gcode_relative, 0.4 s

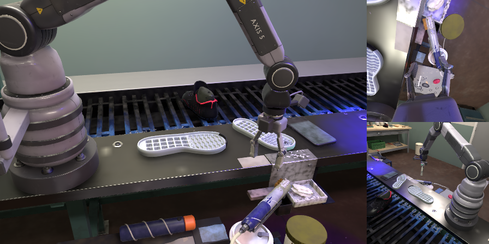R 480 -158 98, 0 0 -100, 57 -82 0, 50. Camera 176 -671 495, 19 86 -48, 98 -21 1

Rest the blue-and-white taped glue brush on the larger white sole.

G91 G1 X3.1 Y-23.4 Z-23.0
